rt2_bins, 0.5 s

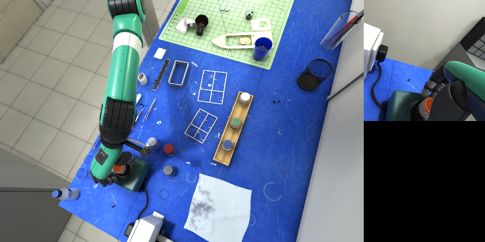R 732 -302 863, 0 0 -100, 34 -94 0, 56, tips 21 20 153, 30 96 155, 6 96 155. Camera 903 -72 1513, -36 3 -93, 36 93 -11

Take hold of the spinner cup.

0 128 128 118 128 128 128 135 128 128 128 128 128 128 128 128 128
